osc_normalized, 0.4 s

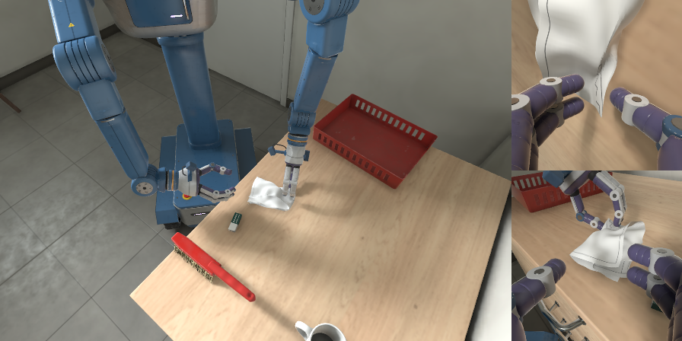R 486 123 83, -3 96 -27, 100 3 1, 56, tips 0 -37 145, 12 36 147, -12 36 147. L 507 310 34, 54 -20 -82, -77 28 -57, 23, tips 0 21 145, 12 -19 146, -12 -19 146. Camera 996 153 799, -60 6 -80, 13 99 -2

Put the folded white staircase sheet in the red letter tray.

[0.000, 0.000, 0.000, 0.000, 0.000, 0.000, 0.11, 0.000, 0.000, 0.000, 0.000, 0.000, 0.000, 0.000, 0.000, 0.000, 0.011, -0.005, -0.022, 0.000, 0.000, 0.000, 0.64, 0.000, 0.000, 0.000, 0.000, 0.000, 0.000, 0.000, 0.000, 0.000]
